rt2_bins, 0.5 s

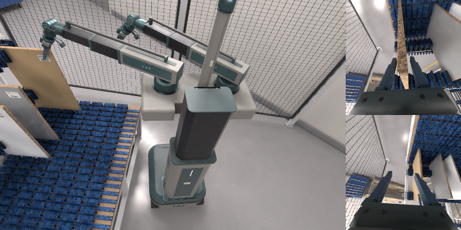R 517 478 1141, 12 57 -81, -98 21 0, 64. L 414 891 1118, 8 41 -91, -98 20 0, 37. Camera -801 306 2076, 60 -14 -79, -10 -99 10

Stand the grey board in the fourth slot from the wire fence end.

0 128 128 128 128 128 128 52 124 109 129 133 127 128 64
